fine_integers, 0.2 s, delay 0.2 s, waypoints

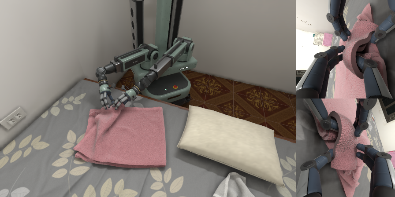R 415 -589 53, 88 -2 -47, 40 -52 76, 51, tips 0 -35 146, 12 34 146, -12 34 147. L 454 -556 78, 32 -91 -25, -31 15 -94, 0, tips 0 8 146, 12 -8 147, -12 -7 147. Camera 1068 -612 775, -63 28 -73, 39 92 1
41484,-58936,5333,20358,11320,12024,5114,0,-3460,14557,1151,3378,14642,-1151,3351,14681,45426,-55553,7787,-7089,23374,-18820,0,0,804,14584,1151,-834,14720,-1152,-651,14723

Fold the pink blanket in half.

40670,-59838,8118,18415,11582,12509,5130,0,-3410,14563,1152,3292,14646,-1151,3210,14684,45399,-55592,7815,-7042,23259,-18947,0,0,-2122,12765,1151,1606,13419,-1152,1698,13394
